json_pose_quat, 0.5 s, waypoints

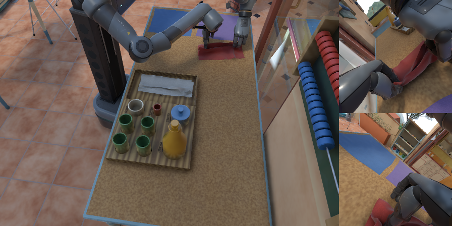R 506 101 30, -1 3 -100, -25 97 3, 49, tips 13 -9 123, 24 56 125, 6 56 125, -13 40 67. L 661 136 28, -1 1 -100, -27 96 1, 0, tips 23 -39 124, 24 -55 123, 6 -49 120, -13 -40 67. Base. Camera 736 -952 836, -22 54 -81, 92 39 0
{"right": {"position": [0.506, 0.101, 0.030], "rotation": [0.002, 0.128, -0.992, -0.017], "gripper": 0.049, "thumb": [0.013, -0.009, 0.123], "index": [0.024, 0.056, 0.125], "middle": [0.006, 0.056, 0.125], "ring": [-0.013, 0.040, 0.067]}, "left": {"position": [0.661, 0.136, 0.028], "rotation": [0.004, 0.134, -0.991, -0.004], "gripper": 0.000, "thumb": [0.023, -0.039, 0.124], "index": [0.024, -0.055, 0.123], "middle": [0.006, -0.049, 0.120], "ring": [-0.013, -0.040, 0.067]}, "base": [0.000, 0.000, 0.000]}

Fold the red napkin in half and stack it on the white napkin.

{"right": {"position": [0.507, 0.097, 0.017], "gripper": 0.050, "thumb": [0.013, -0.010, 0.123], "middle": [0.006, 0.057, 0.125]}, "left": {"thumb": [0.023, -0.044, 0.122], "index": [0.023, -0.049, 0.121], "middle": [0.006, -0.050, 0.120]}}
